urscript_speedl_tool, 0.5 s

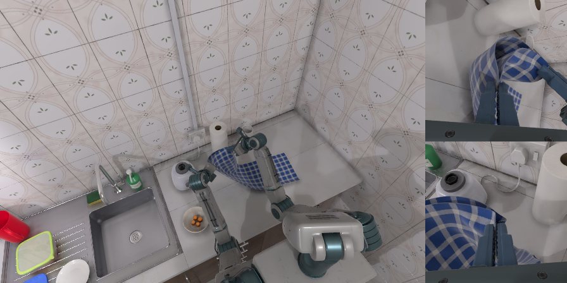R 8 1085 822, -67 67 32, 50 8 86, 3. L -83 1084 702, 26 63 73, 57 -71 41, 2. Camera 2236, -6 77 63, 100 8 0

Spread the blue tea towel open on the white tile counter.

speedl(in_tool([0.079, 0.021, -0.083, -0.09, 0.21, 0.13]), a=5) # right
rq_move(250) # right
speedl(in_tool([0.079, 0.091, -0.030, -0.05, 0.16, 0.49]), a=5) # left
rq_move(245) # left
